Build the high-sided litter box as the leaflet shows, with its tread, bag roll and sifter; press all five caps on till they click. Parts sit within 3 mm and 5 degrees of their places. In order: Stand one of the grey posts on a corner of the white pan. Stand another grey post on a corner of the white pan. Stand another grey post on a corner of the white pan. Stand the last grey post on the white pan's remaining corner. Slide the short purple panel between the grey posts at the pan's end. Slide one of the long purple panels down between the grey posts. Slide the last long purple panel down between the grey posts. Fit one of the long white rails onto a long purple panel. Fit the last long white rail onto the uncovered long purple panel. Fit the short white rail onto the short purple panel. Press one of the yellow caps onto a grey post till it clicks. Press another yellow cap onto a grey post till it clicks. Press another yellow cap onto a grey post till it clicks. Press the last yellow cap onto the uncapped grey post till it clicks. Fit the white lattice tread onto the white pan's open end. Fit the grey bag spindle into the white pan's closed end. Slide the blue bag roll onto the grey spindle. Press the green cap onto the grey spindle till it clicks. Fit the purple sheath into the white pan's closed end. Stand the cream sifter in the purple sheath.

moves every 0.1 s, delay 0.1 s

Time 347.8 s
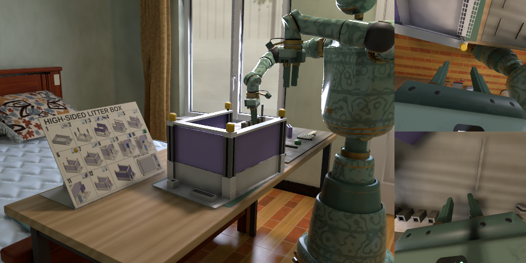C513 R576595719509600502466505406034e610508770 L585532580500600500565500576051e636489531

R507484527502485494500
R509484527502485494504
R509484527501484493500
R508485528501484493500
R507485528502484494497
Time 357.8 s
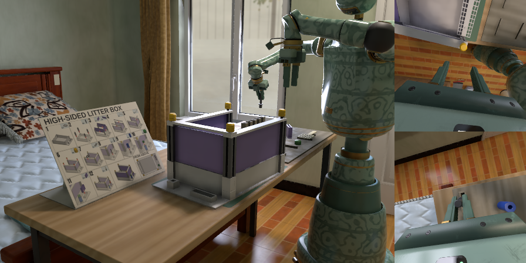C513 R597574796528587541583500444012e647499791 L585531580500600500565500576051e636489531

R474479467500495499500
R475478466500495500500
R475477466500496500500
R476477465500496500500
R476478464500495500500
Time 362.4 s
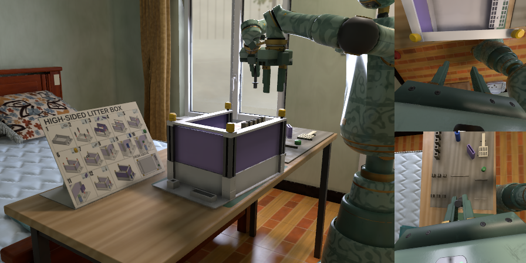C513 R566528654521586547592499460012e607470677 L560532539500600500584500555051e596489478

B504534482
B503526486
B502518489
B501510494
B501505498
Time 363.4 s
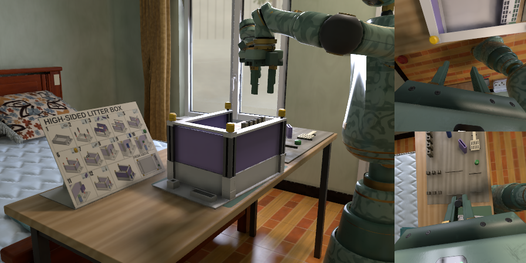C513 R564528642525586545588499453012e606470661 L550531528499600500587501548051e581489463

B513534493
B515539491
B517545490
B519549490
B521553489
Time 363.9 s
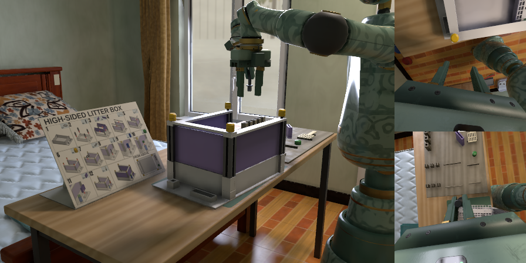C513 R556528629526586544587499451012e597470645 L538531516499600500589501546051e566489448

B522556488
B523560487
B524562487
B525565487
B525566486
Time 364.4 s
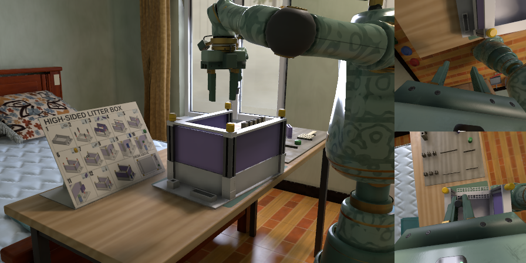C513 R538528604528586543585499447012e582470621 L515531492500600500591501542051e541489425

B526567486
B526568486
B526567486
B526566486
B525565486
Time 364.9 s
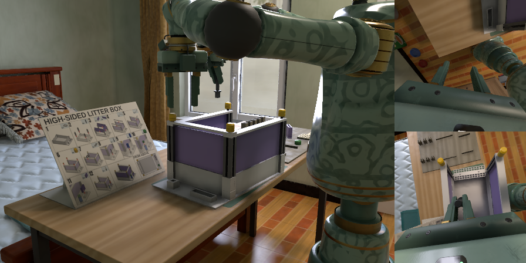C513 R518528579531586541582499442012e563470593 L489532467500600500593500537051e511489400

B524562487
B523559488
B522556488
B521553489
B519549490
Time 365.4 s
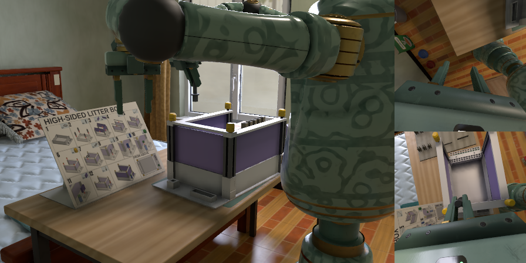C513 R498528556533586540579499438012e543470568 L463532447500600500595500532051e483489378

B517545490
B515539492
B513535493
B511530494
B509523495
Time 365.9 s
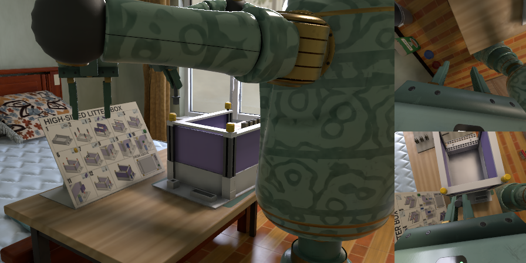C513 R483528541534586538576499435012e529470551 L445532433500600500596500529051e462489364

B507517496
B504511498
B502505499
hold
hold
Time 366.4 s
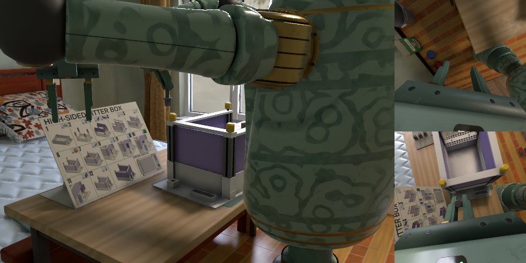C513 R478528536535586538576499435012e524470546 L438532428500600500596500527051e455489359

hold
hold
R500511502
R499523506
R499536510
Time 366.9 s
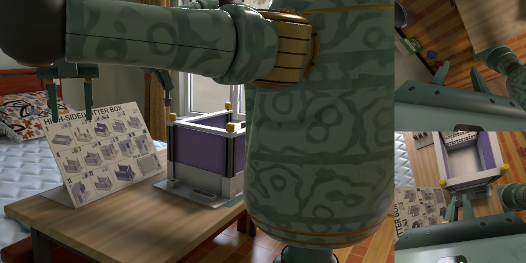C513 R478530537534586538576499435012e524471546 L439531428500600500596500527051e455489359

R499544512
R499549510500499501500
R499549507
R501549506
R504550506e500536504
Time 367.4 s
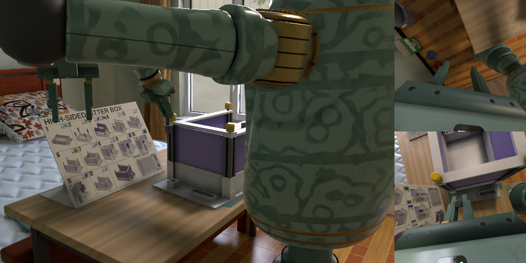C513 R477554542534586538576499435012e522486550 L439532428500600500596500527051e455489359

R507550506e502536504
R508549506e503534502
R506543506e503530500
R504538506
R503529504
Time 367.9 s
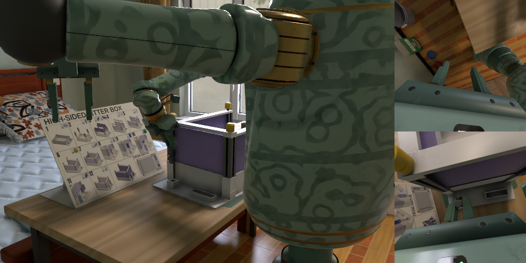C513 R480581545534586538576499435012e523505550 L439531428500600500596500527051e455489359

R503520502
R502510500
hold
hold
R500499500
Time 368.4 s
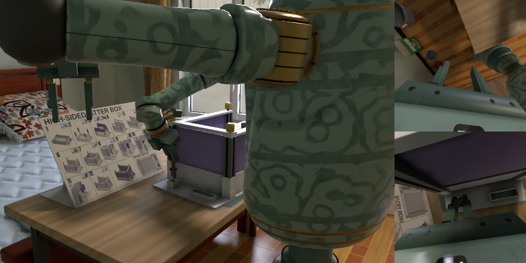C513 R481591547534586538576499435012e523511549 L439532428500600500596500527051e455489359

hold
R500501500
R500502500
R500503499
R500504499
R500504499499500501500
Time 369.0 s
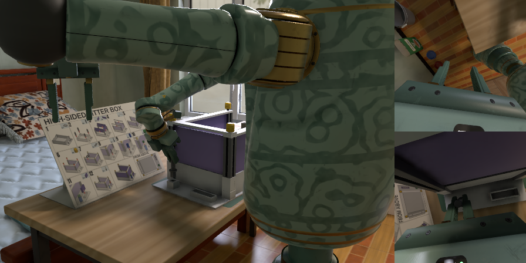C513 R481592546534586538576499435012e523512549 L439532428500600500596500527051e455489359

R500504499
R501503500
hold
R501500499
hold
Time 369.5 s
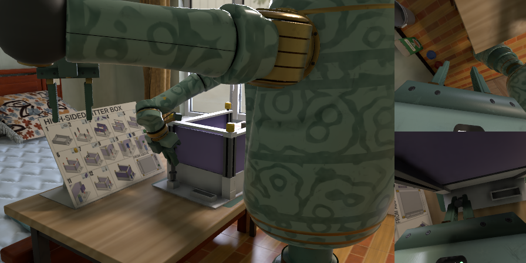C513 R481594546533587537576499435012e523513549 L439532428500600500596500527051e455489359

hold
hold
R500500500500500501500
R500501499
R501502499
hold
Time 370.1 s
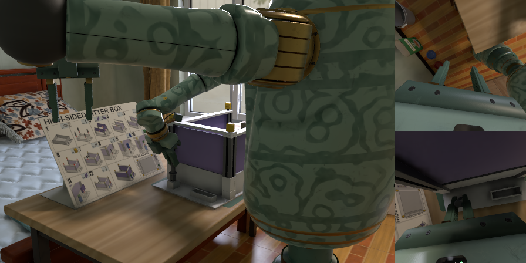C513 R481594546532587538576500435012e524513549 L439532428500600500596500527051e455489359

R500500500
R500500501
hold
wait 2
R501500499
hold
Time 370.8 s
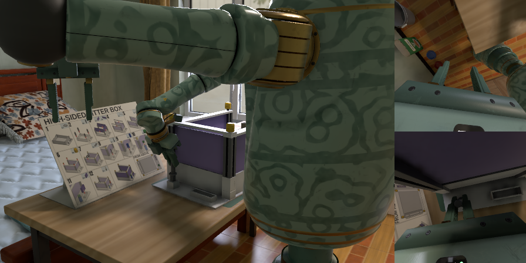C513 R481595546532587538576500435012e524514549 L439532428500600500596500527051e455489359

R502500500
hold
R501500500
R501501500
R501502500
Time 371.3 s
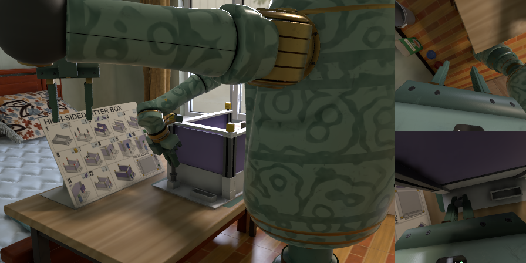C513 R481595546532587538576500435012e524514549 L439532428500600500596500527051e455489359

R500502500
R500503499
R501503499
R501503499
R500503499
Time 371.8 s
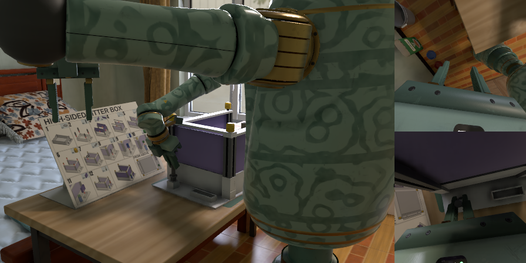C513 R481596546532587538576500435012e524515549 L438532428500600500596500527051e455489359

R500502499
R500502499
R501502500
R501503500
R501503500
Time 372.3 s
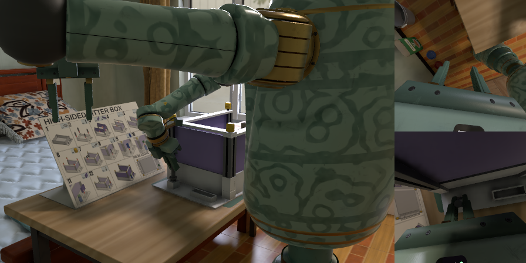C513 R481598546532587538576500435012e523516548 L439532428500600500596500527051e455489359

R501503500
R500503500
R500503500
R501502500
R501503500
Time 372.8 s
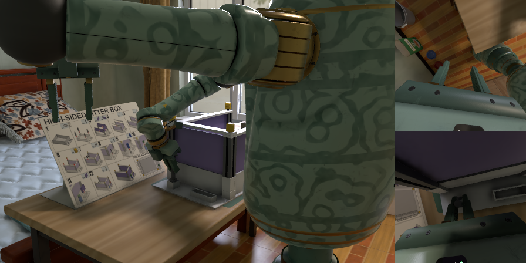C513 R481600546532587537576500435012e523517547 L439532428500600500596500527051e455489359

hold
R501499500
R500500500
hold
hold
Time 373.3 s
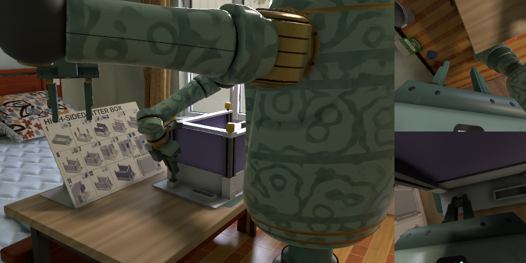C513 R481600546532587537576500435012e523517547 L439532428500600500596500527051e455489359

hold
hold
R501500500500500500524
hold
hold
hold
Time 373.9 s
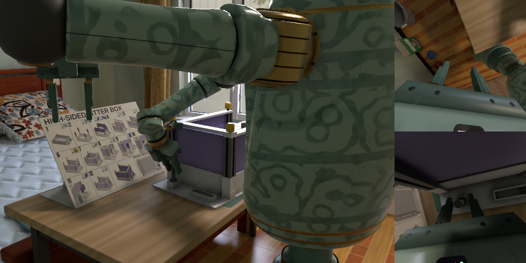C513 R481601546532587538576500435036e523518547 L439532428500600500596500527051e455489359

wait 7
R501499500
hold
hold
hold
R497489495500500500505
R494476490
R491465489
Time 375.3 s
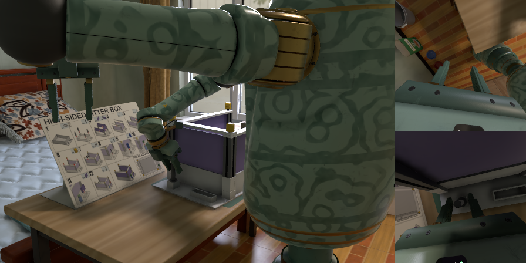C513 R481599545532587538576500435037e523516547 L439532428500600500596500527051e455489359

R490458490500500500503
R492453491
R494452492499500500503
R495452493
R496454495500500499503
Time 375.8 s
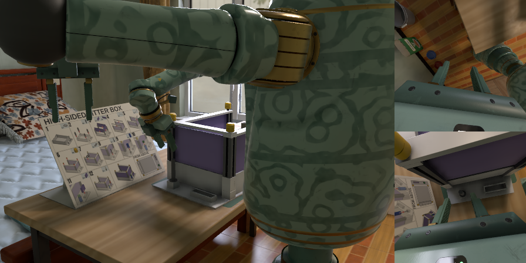C513 R476576540532587537576500435047e520501548 L438532428500600500596500527051e455489359

R496455495501498499500
R497459495500496499500e502475499
R501467497500492500500
R504474500500487500500
R505479501500484499500
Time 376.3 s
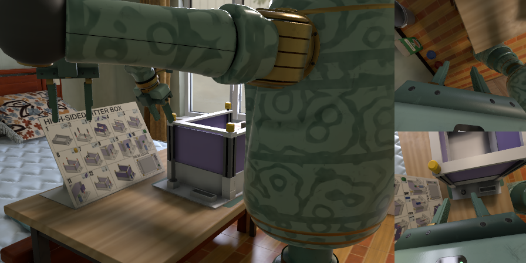C513 R475553537529587539581500441050e521486548 L438532428500600500596500527051e455489359

R506482500500483499503
R506484500501482500500
R506484500501482500504
R505483499500482500500
R505483498500483499500
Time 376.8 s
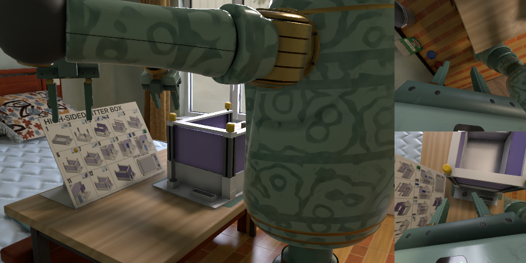C513 R477543538514587548596500471054e527477552 L439532428500600500596500527051e455489359

R505484498500483499500
R505484499500483500500
R504485500500484500505
R504487500500486500500
R504490500500489500497
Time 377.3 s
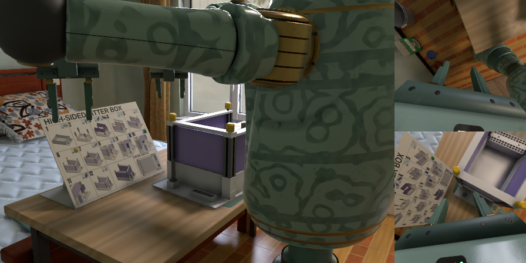C513 R480534537498587550600500504059e534469555 L439532428500600500596500527051e455489359

R502492500500492500500
R501496500500496499500
hold
hold
hold
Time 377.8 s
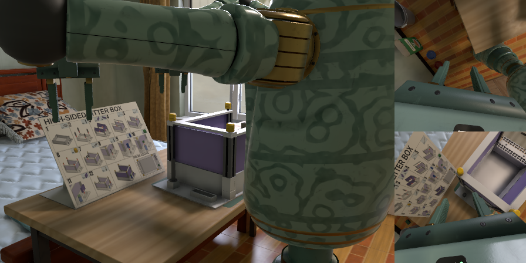C513 R481531537492587549599499517056e538467557 L439532428500600500596500527051e455489359

hold
hold
B499497500
B498494500
B498491500
B497487500
